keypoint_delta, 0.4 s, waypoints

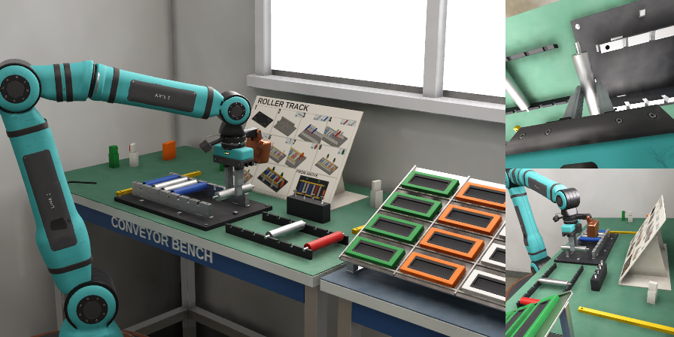R -55 602 2073, 0 100 -1, -71 1 70, 24. Base. Camera 1508, 0 25 97, 100 1 0

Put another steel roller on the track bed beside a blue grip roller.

R419496595481501519515500486 B500500500
